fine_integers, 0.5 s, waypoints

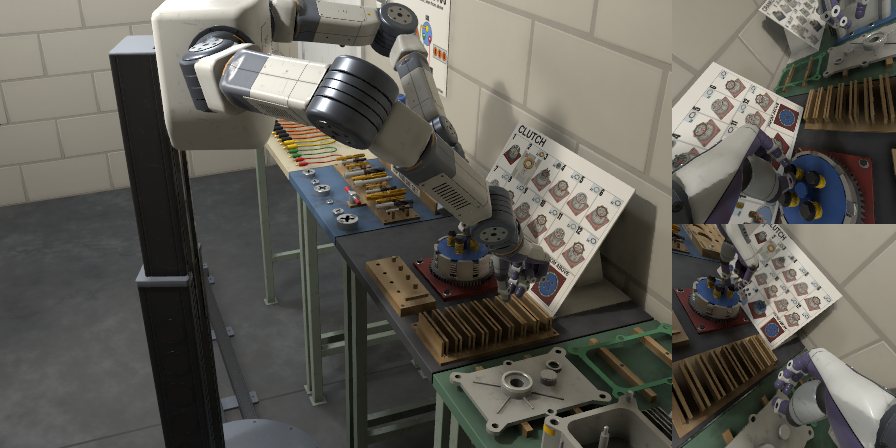R 567 -296 1021, 0 0 -100, 71 70 0, 10, tips 15 34 124, 23 59 125, 6 59 126, -10 40 66, -21 39 59. L 553 7 980, 1 2 -100, -88 47 0, 0, tips 15 -36 124, 16 -58 125, 7 -44 64, -10 -41 57, -22 -41 51. Base. Camera 291 -1412 1746, -2 89 -46, 100 1 -2
56708,-29618,102142,-12179,-28949,11,1005,1533,3421,12435,2322,5921,12499,601,5932,12560,-1007,3996,6598,-2138,3917,5930,55294,680,97974,-16017,26829,191,49,1510,-3551,12385,1583,-5795,12497,668,-4405,6372,-962,-4105,5690,-2167,-4131,5146,0,0,0

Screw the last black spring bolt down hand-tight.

56683,-29623,102245,-12180,-28953,6,1005,1522,3465,12435,2321,5924,12498,599,5929,12562,-1012,4003,6551,-2074,3927,5880,55277,587,97987,-16087,26839,144,1022,1505,-2860,12406,1514,-6526,12542,671,-4357,6817,-963,-4107,5893,-2187,-4038,5475,1,1,1
